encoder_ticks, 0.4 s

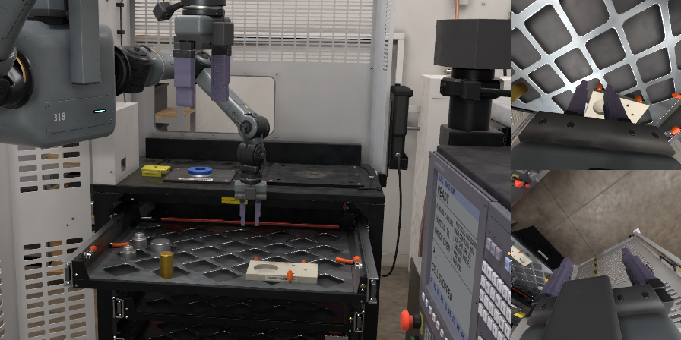R joints 139 13 -146 62 -84 59 117, 579 -275 1628, 0 0 -100, 0 -100 0, 94. L joints 66 98 -104 108 -53 -8 34, 246 554 1167, 0 0 -100, 89 46 0, 32. Torso joints 786. Base. Camera 1120 -1177 1726, -44 88 -20, 89 45 2
3632,2197,382,2754,1094,2725,3379,94,2795,3159,868,3276,1448,1962,2439,32,786,0,0,2048

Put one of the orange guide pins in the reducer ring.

3632,2198,383,2755,1094,2724,3380,94,2759,3038,852,3214,1497,1937,2424,32,786,0,0,2048
